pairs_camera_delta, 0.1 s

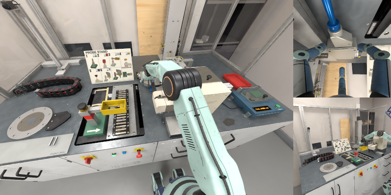R 8 -171 886, -4 9 99, -89 -46 1, 90, tips 0 -53 147, 46 27 146, -46 27 146. Base. Camera 1497, 0 -67 -74

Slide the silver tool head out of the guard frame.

position x=-1 y=+2 z=+9 grip=+1 thumb thumb_x=+0 thumb_y=+0 thumb_z=+0 index index_x=+0 index_y=-1 index_z=+0 middle middle_x=+0 middle_y=+0 middle_z=+0 | base forward=+0 left=+0 turn_left=+0.0
